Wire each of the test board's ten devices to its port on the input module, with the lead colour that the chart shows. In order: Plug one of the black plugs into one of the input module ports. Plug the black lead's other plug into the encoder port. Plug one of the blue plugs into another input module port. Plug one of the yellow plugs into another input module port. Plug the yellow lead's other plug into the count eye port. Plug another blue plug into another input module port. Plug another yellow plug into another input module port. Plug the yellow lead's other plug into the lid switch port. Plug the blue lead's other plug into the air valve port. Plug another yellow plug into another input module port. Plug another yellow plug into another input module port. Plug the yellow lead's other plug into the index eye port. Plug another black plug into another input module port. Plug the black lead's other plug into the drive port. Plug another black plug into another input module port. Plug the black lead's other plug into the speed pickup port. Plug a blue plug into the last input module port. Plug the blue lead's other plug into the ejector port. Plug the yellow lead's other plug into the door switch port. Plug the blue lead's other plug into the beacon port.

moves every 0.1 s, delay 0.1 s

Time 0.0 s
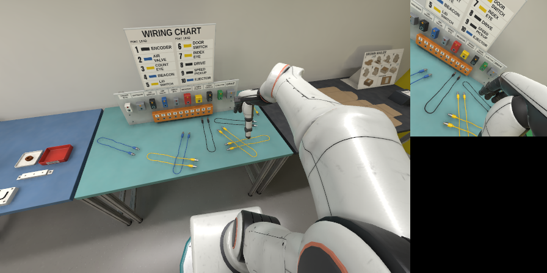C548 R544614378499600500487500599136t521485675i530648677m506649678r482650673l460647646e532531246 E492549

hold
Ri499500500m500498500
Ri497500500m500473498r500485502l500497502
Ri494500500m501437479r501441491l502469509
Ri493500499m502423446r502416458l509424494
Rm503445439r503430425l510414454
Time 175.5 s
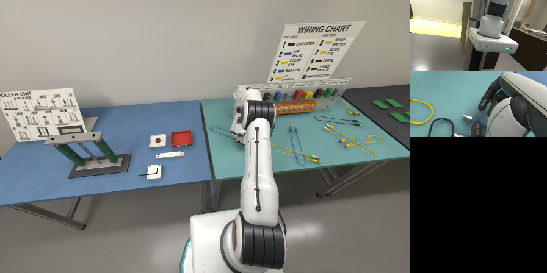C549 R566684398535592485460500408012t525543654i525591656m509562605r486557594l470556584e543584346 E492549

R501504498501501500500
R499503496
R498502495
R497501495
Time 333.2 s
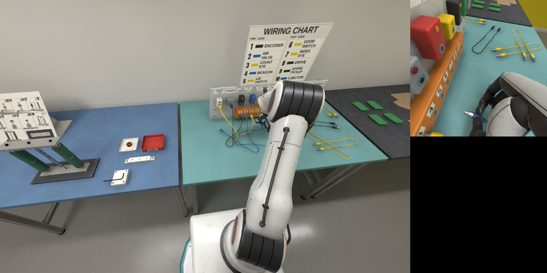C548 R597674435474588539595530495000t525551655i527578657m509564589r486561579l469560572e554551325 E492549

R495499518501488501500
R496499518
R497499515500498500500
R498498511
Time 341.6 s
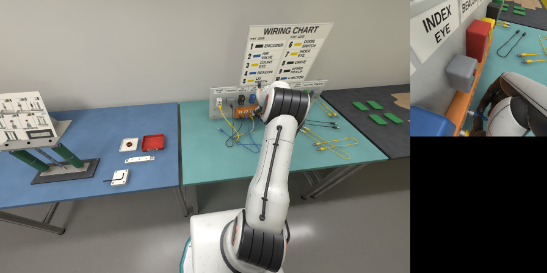C548 R593674452468588535595531507000t525552653i526581655m509562597r486557587l470557578e555560334 E492549

Rm500500496r500501496l500501497
Ri503484492m500500496r500501496l500501497
Rm500501496r499501496l500501497
hold
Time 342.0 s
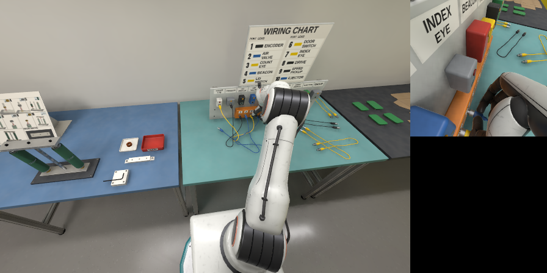C548 R593674452468588535595531507000t525552654i526581656m510562592r486558583l470558574e555560334 E492549

hold
Rm500501499r500502499l500501499
R499499501
R499499502
R498499503r499502499
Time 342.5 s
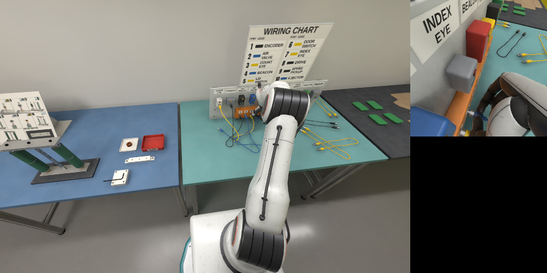C548 R593674452468588535595531507000t524552654i526581656m509564590r486560580l469560572e555560334 E492549

R498499504
hold
R498498504
R498499505
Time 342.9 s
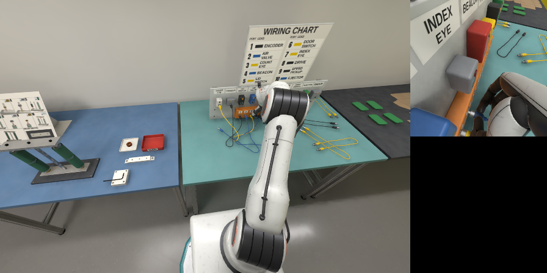C548 R593674453468588535595532507000t523553653i526581656m510564589r485561580l469560572e555561335 E492549

R498499506
R498499507
R497499507
R497499507
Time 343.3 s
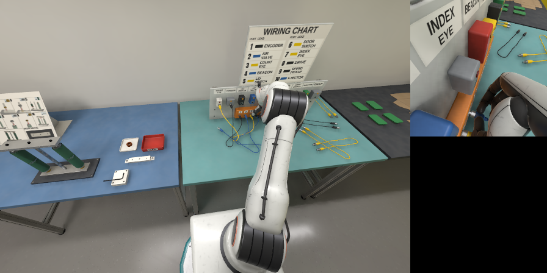C548 R593674454468588535595532507000t522553653i526581656m509564589r485561580l469560572e555562335 E492549

hold
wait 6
R497499507
R497498508
hold
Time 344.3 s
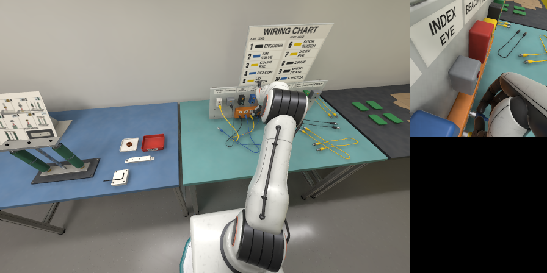C548 R593674454468588535595532507000t521553653i526581656m509564589r485561580l469560572e555562336 E492549

R497497508
R497498508
R497498508
R497498507
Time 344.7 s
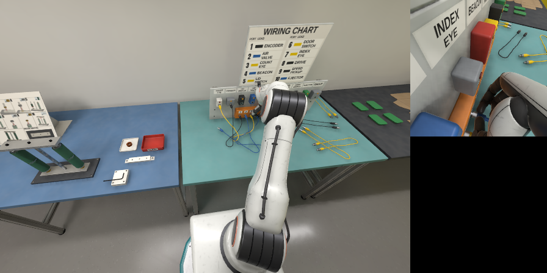C548 R592674455468588535595532507000t521553653i526581656m509564589r485561580l469560572e555563336 E492549

R497499506
hold
hold
hold
hold
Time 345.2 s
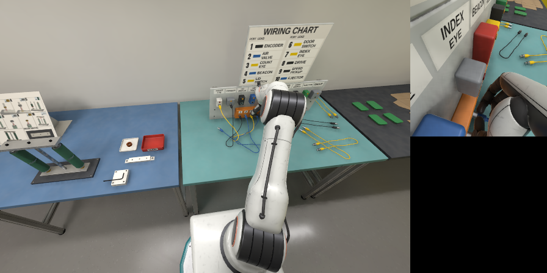C548 R592674456468588535595532507000t522553653i526581656m509564589r485561580l469560572e555563336 E492549

hold
R497499502
R498499500
R498500498
R498500497
R499500496
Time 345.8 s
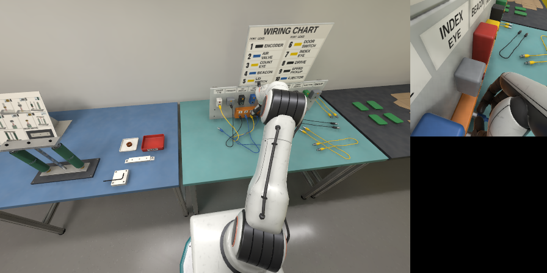C548 R592674455468588536595531507000t522553653i526581656m509564589r485561580l469560572e555562336 E492549

hold
hold
hold
R499500497t502515492
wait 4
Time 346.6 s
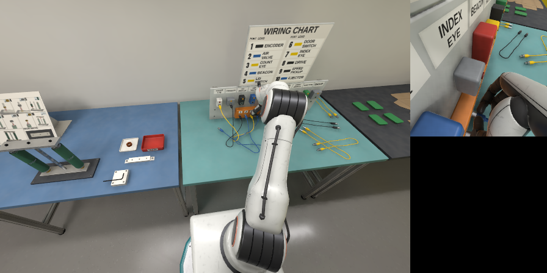C548 R592674454468588535595531507000t523553653i526581656m510564589r485561580l469560572e555562335 E492549

R500499499
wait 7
Rt501511495i502489494
Rt500503499i500496499
Rt500499500i500501500
Rt500498500
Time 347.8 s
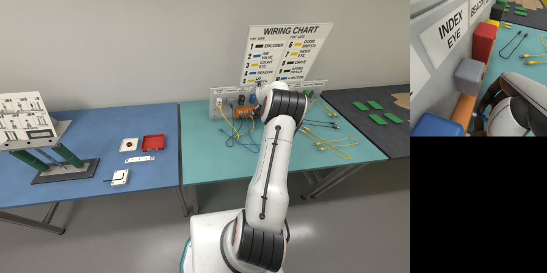C548 R593674455468588535595531507000t523551654i526581657m509564589r485561580l469560572e555562335 E492549

Ri500502500
Rt500498500i500503500
R499499500t500493501i499507500m500499503r500499502l500499502
Rt501490502i499509500m500499508r501496505l501498505
Rt501494501i499506500m500498510r500497509l502496506
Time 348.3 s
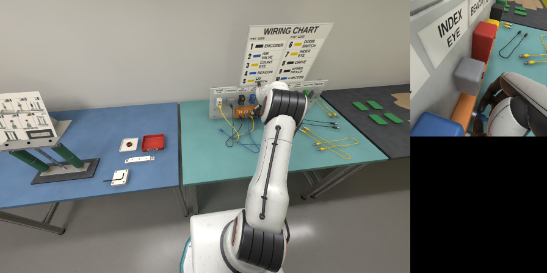C548 R592674455468588535595531507010t523545655i525589656m510563593r486559582l469558574e555562335 E492549

Rt501498500i500502500m499499510r500500506l500499506
Rm499500507r500500504l500499503
Rm500500505r500500503l500500502
Rr500500503l501500502
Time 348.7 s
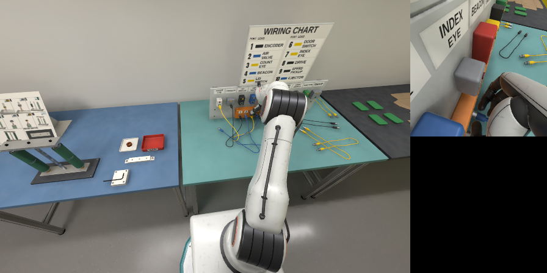C548 R592674455468588535595531507013t524542655i525591657m509562604r486558589l469556580e555562335 E492549

Rm500500502r500500503l501500502
Rr500500503l500500502
Rl500500502
Rr500499502l500500502
hold
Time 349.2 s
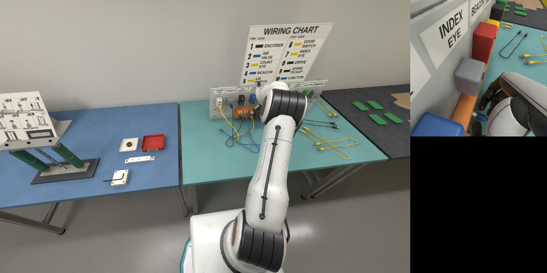C548 R592674455468588535595531507013t524543655i525591657m509561605r486557594l469556584e555562335 E492549

Rl501499501
R500497497
R500488492
R501477486
R505469476501499498500
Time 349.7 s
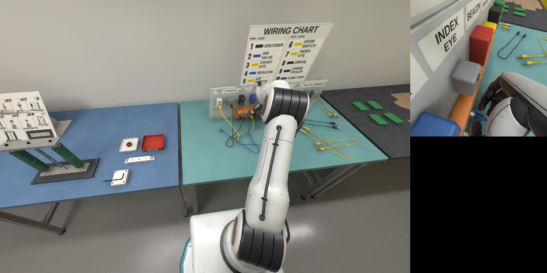C548 R593669452468588536595531507013t524543655i525591657m509561605r486557594l470555584e555558332 E492549

R510466469500497497500
R513465465500496496500
R515466464500495496500
R515466464500495495500
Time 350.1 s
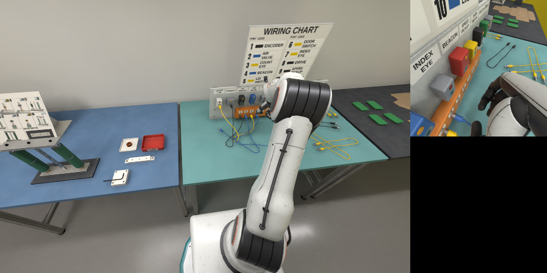C548 R598654437472589535596525513013t524543655i525591657m509561605r486557594l470555584e553545317 E492549

R515466466500495495500
R515466465500493495500
R516468467500491495500
R518473473501488495500
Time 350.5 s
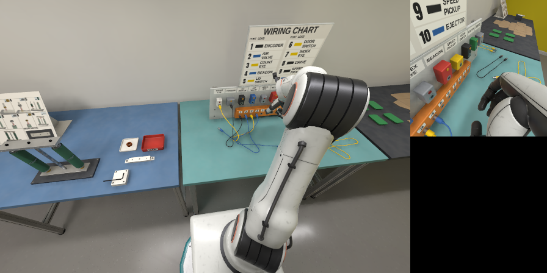C548 R605640423475591534596517523013t524543655i525591657m509561605r486557594l470555584e551535302 E492549

R519479479502485496500
R520482482502484496500
R519483484502485496500
R517483484502485497500
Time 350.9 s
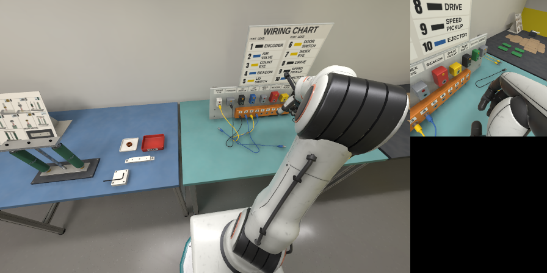C548 R614632415474592531589510545013t524543655i525591657m509561605r486557594l470555584e552532294 E492549

R517483483502485497500
R518482483502485496500
R518482483502484496500
R517484485502484497500
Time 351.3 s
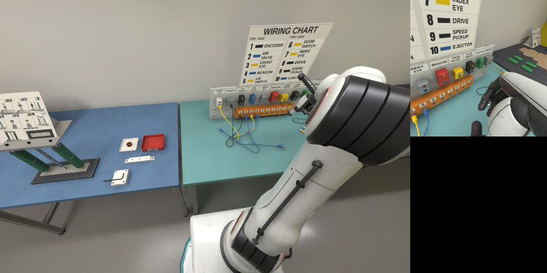C548 R620625408473592528578505562013t524543655i525591657m509561605r486557594l470555584e553532290 E492549

R516487486502483498500
R513492489502483499500
R511497493501483499500
R510500495500483500500
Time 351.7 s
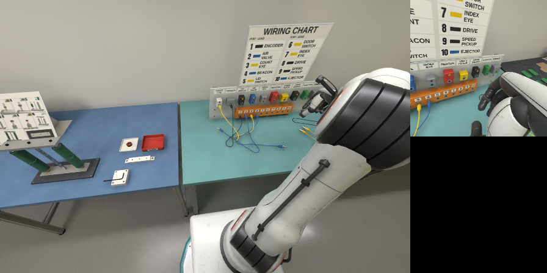C548 R627620403469593522557500582013t524543655i525591657m509561605r486557594l470555584e560533290 E492549

R510500494500483501500
R509499494500483501500
R509499494500483500500
R509499495500483500500
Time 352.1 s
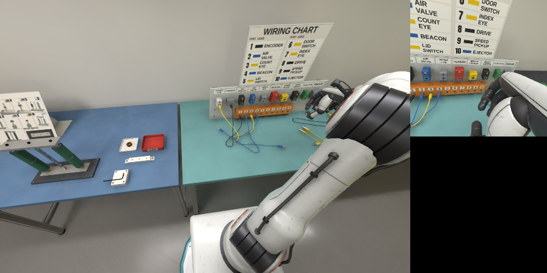C548 R631620400465593512534500594013t524543655i525591657m509561605r486557594l470555584e569538295 E492549

R508499495500483501500
R509500494500483501500
R508500494500483501500
R507500495500483501500
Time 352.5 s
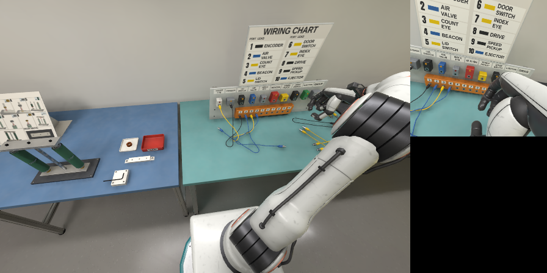C548 R635620398463593504511500599013t524543655i525591657m509561605r486557594l470555584e577544299 E492549

R508500496500484501500
R507500496499486500500
R504500497499490500500
R501499498500494501500
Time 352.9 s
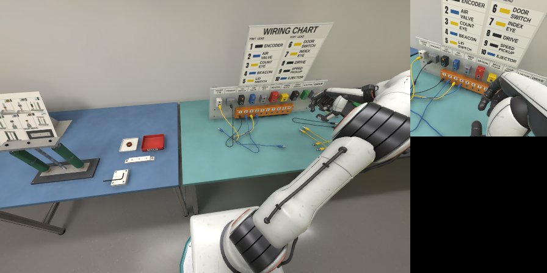C548 R638620396463593495487500599013t524543655i525591657m509561605r486557594l470555584e587555305 E492549

hold
hold
hold
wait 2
B500495500
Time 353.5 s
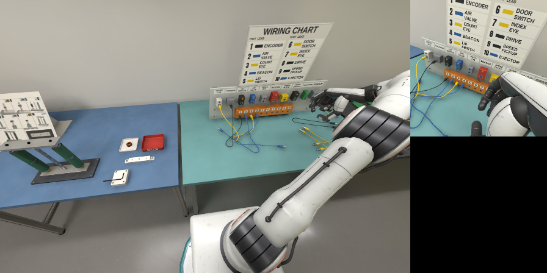C548 R638620396462592494485500599013t524543655i525591657m509561605r486557594l470555584e589556306 E492549

B499482500
B497467500
B496454501
B496447501
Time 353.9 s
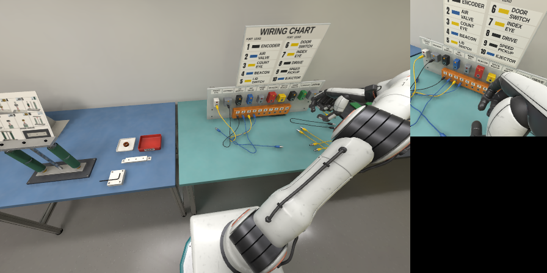C549 R643626396463593494483500599013t524543655i525591657m509561605r486557594l470555584e598562306 E492549

R500499500 B496445501
B497448500
B497457500
B498470500
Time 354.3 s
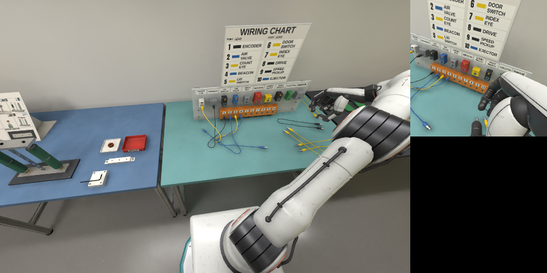C549 R646627396462592494484500599013t524543655i525591657m509561605r486557594l470555584e598562306 E492549

B499485500
hold
hold
hold
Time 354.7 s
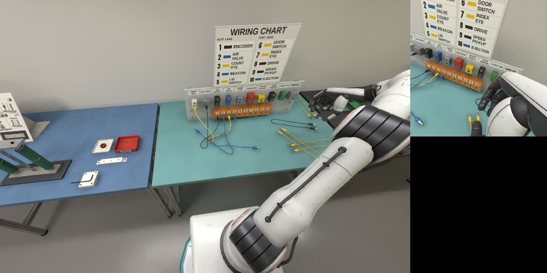C549 R634626392462592495486500599013t524543655i525591657m509561605r486557594l470555584e584561303 E492549

hold
hold
hold
hold
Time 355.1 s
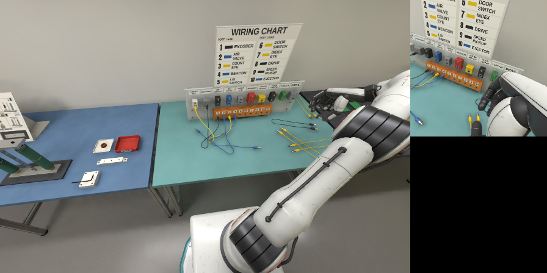C549 R636626392462592495486500599013t524543655i525591657m509561605r486557594l470555584e586562303 E492549

R499500499
R499503499e500504500
R499507499e500509500
R499512499e500515500
R499517499e500519500
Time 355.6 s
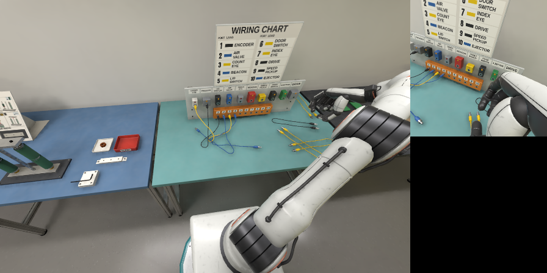C549 R636628392462592495486500599013t524543655i525591657m509561605r486557594l470555584e586563303 E492549

R499522499e501521500
R499525499e501521501
R499523499e501521500
R499520499e500521500
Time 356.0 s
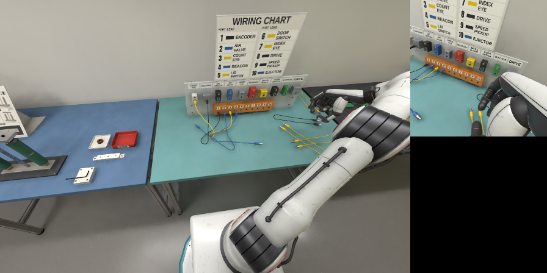C549 R637629395462592494485500599013t524543655i525591657m509561605r486557594l470555584e587563305 E492549

R499518499e500521500
R499519499e500521500
R499520499e500521500
R499521499e500521500
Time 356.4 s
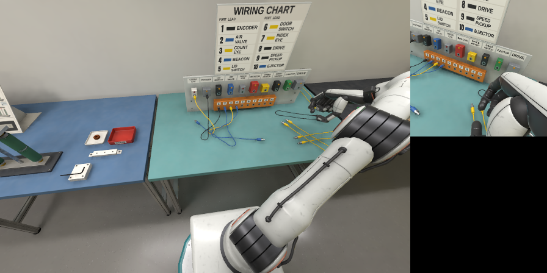C549 R634625395462592494484500599013t524543655i525591657m509561605r486557594l470555584e585560305 E492549

R499519499e500521500
R499518500e500521500
R499519500e500521500
R499520499e500520500
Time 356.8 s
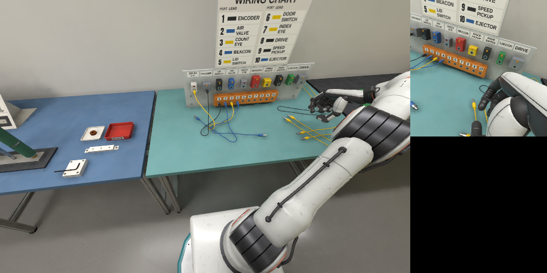C549 R637630392462592494485500599013t524543655i525591657m509561605r486557594l470555584e588564302 E492549

R499519499e500520500
R499518499e500520500
R499519499e500520500
R499519499e500521500
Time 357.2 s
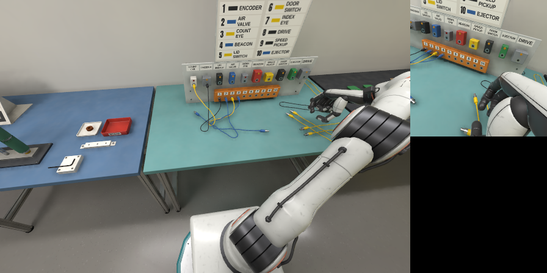C549 R635627393462592494485500599013t524543655i525591657m509561605r486557594l470555584e586561304 E492549

R499519499e500521500
R499519499e500521500
R499517499e500521500
R499513499e500521500
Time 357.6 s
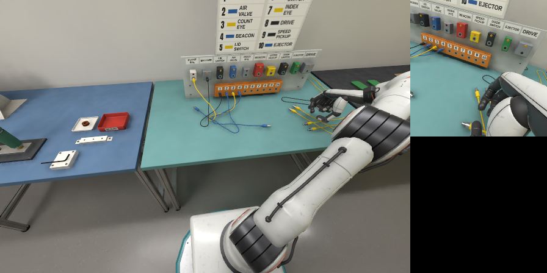C550 R636629395462592494483500599013t524543655i525591657m509561605r486557594l470555584e589564304 E492549

R499507500
hold
hold
R500501499
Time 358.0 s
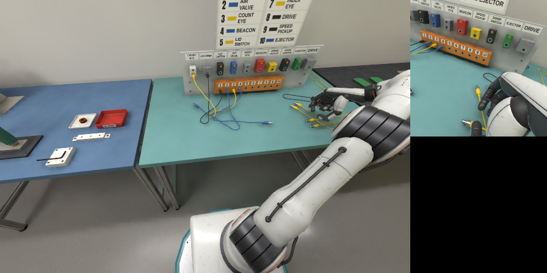C549 R640624397462592494484500599013t524543655i525591657m509561605r486557594l470555584e591560307 E492549

hold
hold
R499501493500499500500
R499503485500498500500
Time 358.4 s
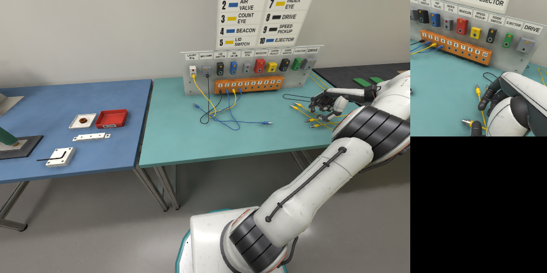C549 R640625397462592494484500599013t524543655i525591657m509561605r486557594l470555584e591560307 E492549

R500505479500497500500
R501505476500496499500
R501505480499497500500
R500503486499498500500
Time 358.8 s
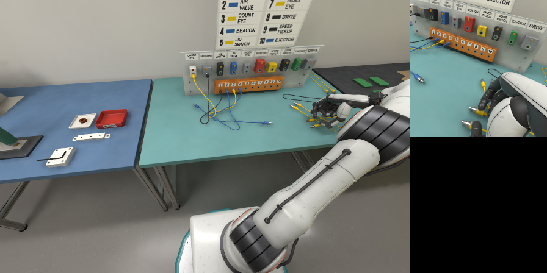C549 R640627388463593493480500598013t524543655i525591657m509561605r486557594l470555584e590557304 E492549

R500502493
hold
hold
hold
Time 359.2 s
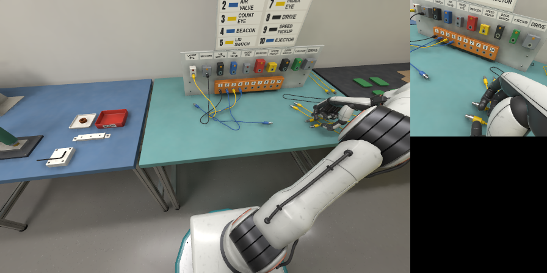C549 R640628385463593492479500598013t524543655i525591657m509561605r486557594l470555584e590557303 E492549

R499500499
R499501500
R500502501500499500500
R500504501
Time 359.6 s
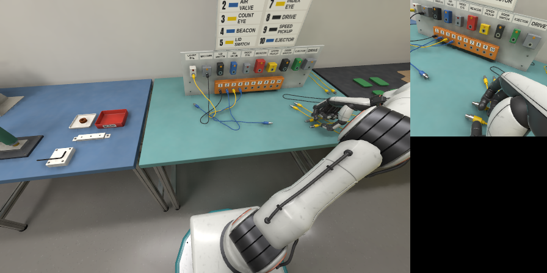C549 R641629386463593491478500598013t524543655i525591657m509561605r486557594l470555584e590557303 E492549

R500505500
R500504500
R501504500
R500505499
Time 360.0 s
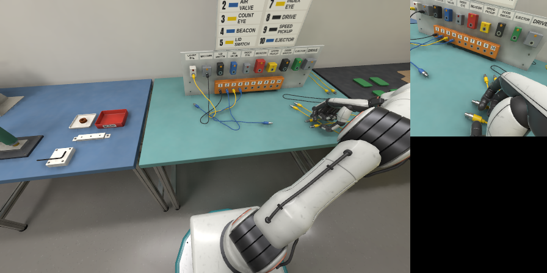C549 R641631386463593491477501597013t524543655i525591657m509561605r486557594l470555584e591558304 E492549

R500505498
R500503496500499500500
R500502494
R500501494500498500500
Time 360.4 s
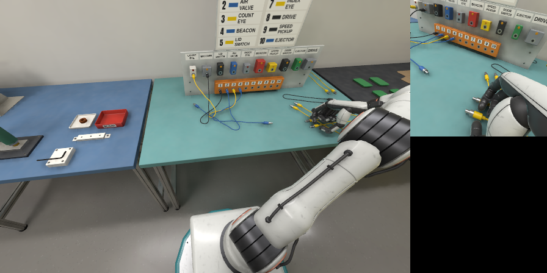C549 R641633385463592491477501597013t524543655i525591657m509561605r486557594l470555584e592559304 E492549

R500501494500494500500
R500502495500490500500
R500502495500490500500
R499502496499490500500
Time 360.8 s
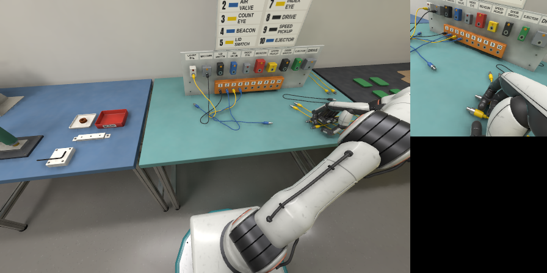C549 R642634383464593488467500594012t524543655i525591656m509561605r486557594l470555584e594561304 E492549

R500501496499492500500i499500500
R500500497
R500499497
hold
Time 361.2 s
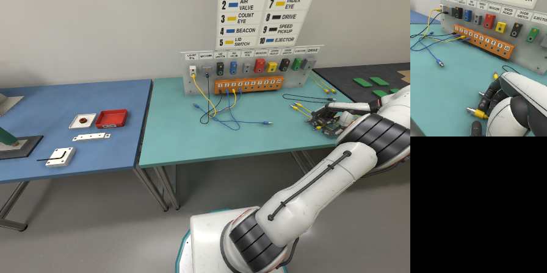C549 R642634381466593484459500591012t524543655i524591656m509561605r486557594l470555584e596565306 E492549

hold
hold
hold
hold
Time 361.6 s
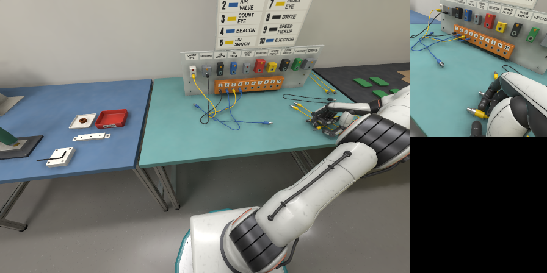C549 R642634381465592484459500591012t524543655i524591656m509561605r486557594l470555584e596565306 E492549

hold
hold
hold
hold
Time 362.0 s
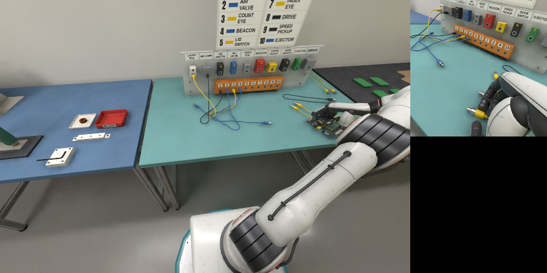C549 R642634381465592484459500591012t524543655i524591656m509561605r486557594l470555584e596565306 E492549

hold
hold
hold
hold
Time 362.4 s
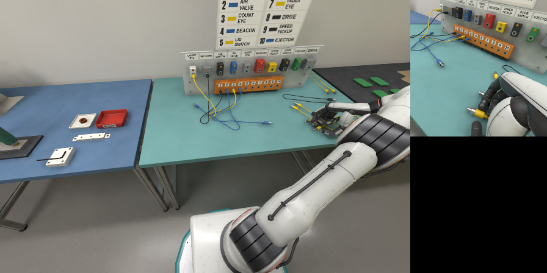C549 R642634381465592484459500591012t524543655i524591656m509561605r486557594l470555584e596565306 E492549

hold
hold
hold
hold
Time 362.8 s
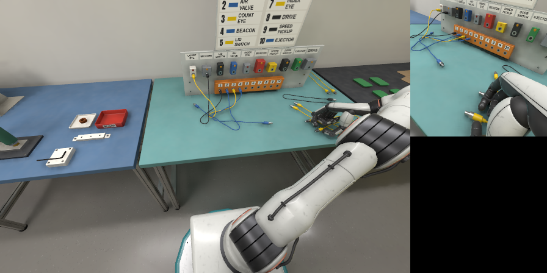C549 R642634381465592484459500591012t524543655i524591656m509561605r486557594l470555584e596565306 E492549

hold
hold
hold
hold
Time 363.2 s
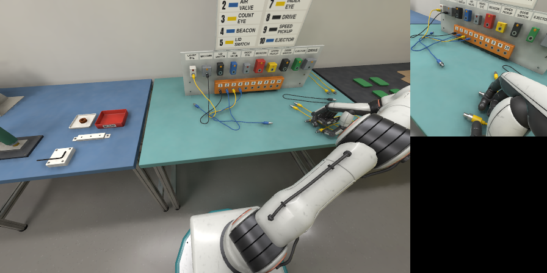C549 R642634381465592484459500591012t524543655i524591656m509561605r486557594l470555584e596565306 E492549

hold
hold
hold
hold
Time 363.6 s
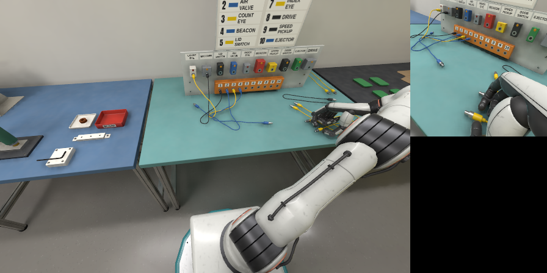C549 R642634381465592484459500591012t524543655i524591656m509561605r486557594l470555584e596565306 E492549

hold
hold
hold
hold
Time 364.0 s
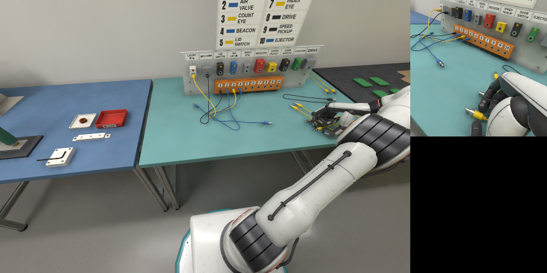C549 R642634381465592484459500591012t524543655i524591656m509561605r486557594l470555584e596565306 E492549

hold
hold
hold
hold
